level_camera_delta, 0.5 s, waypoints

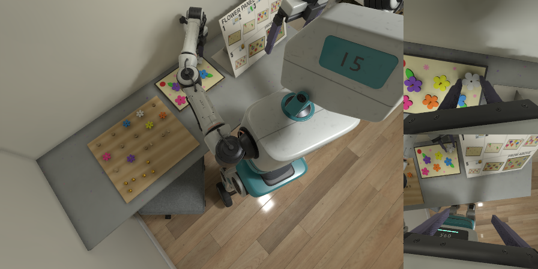R 277 557 546, 0 100 0, 90 0 43, 128. L -39 887 764, 0 100 0, 53 0 85, 53. Base. Camera 930, -2 94 35, 100 2 0

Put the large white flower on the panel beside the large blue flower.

L500509500500500500490
